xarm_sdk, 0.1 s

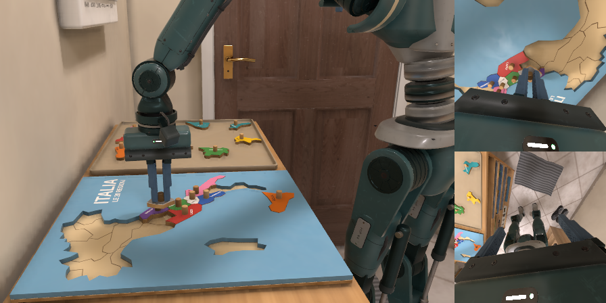R 332 -120 386, 0 0 -100, 0 -100 0, 110. L 95 668 64, 1 0 -100, 45 89 0, 10. Base. Camera -531 973 375, 77 -55 -32, -59 -81 0
right.set_servo_cartesian([331.5, -119.9, 385.9, -179.9, 0.0, 0.0])
right.set_gripper_position(850)
left.set_servo_cartesian([95.5, 668.3, 63.8, 180.0, 0.4, 153.4])
left.set_gripper_position(81)
base.move(0.0, 0.0, 0.0)

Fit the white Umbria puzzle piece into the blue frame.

right.set_servo_cartesian([331.8, -120.0, 385.7, -180.0, 0.0, 0.0])
left.set_servo_cartesian([94.7, 668.7, 57.0, 179.8, 0.3, 153.4])
left.set_gripper_position(3)
base.move(0.1, 0.0, 0.0)
